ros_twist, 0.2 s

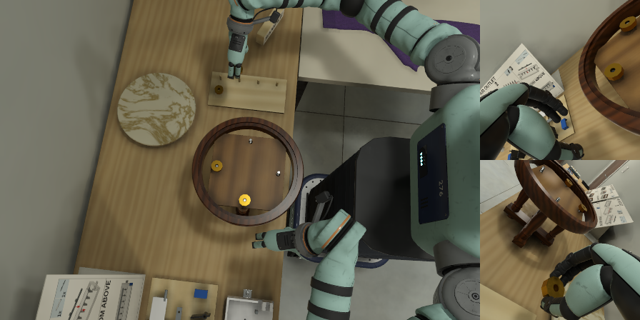R 528 -286 982, 0 0 -100, 20 98 0, 22, tips 12 22 104, 20 57 105, 5 57 105. L 398 157 1036, 0 1 -100, -97 -25 0, 39, tips 12 -14 104, 20 -65 105, 5 -65 105. Base. Camera 484 191 1841, 1 -25 -97, -99 -11 2

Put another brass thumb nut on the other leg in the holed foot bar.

right_twist: {linear: {x: -0.051, y: 0.112, z: 0.160}, angular: {x: 0.00, y: -0.03, z: 0.64}}
right_gripper: {position: 0.007}
right_thumb: {thumb_x: 0.000, thumb_y: 0.000, thumb_z: 0.000}
right_index: {index_x: 0.000, index_y: 0.000, index_z: 0.000}
right_middle: {middle_x: 0.000, middle_y: 0.000, middle_z: 0.000}
left_twist: {linear: {x: 0.000, y: 0.000, z: 0.000}, angular: {x: 0.00, y: 0.00, z: 0.00}}
left_gripper: {position: 0.040}
left_thumb: {thumb_x: 0.000, thumb_y: 0.000, thumb_z: 0.000}
left_index: {index_x: 0.000, index_y: 0.000, index_z: 0.000}
left_middle: {middle_x: 0.000, middle_y: 0.000, middle_z: 0.000}
cmd_vel: {linear: {x: 0.000, y: 0.000}, angular: {z: 0.00}}
